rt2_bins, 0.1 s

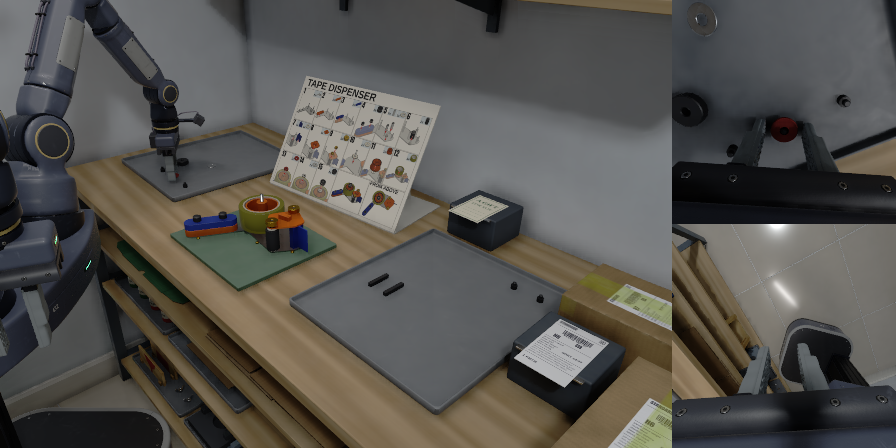R 336 -399 231, 0 0 -100, -94 -34 0, 30. L 220 533 22, -1 0 -100, 14 -99 0, 40. Base. Camera 664 -846 607, 0 88 -47, 100 0 0

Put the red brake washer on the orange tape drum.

0 128 128 128 128 128 128 186 129 128 128 128 128 128 210 128 128 128
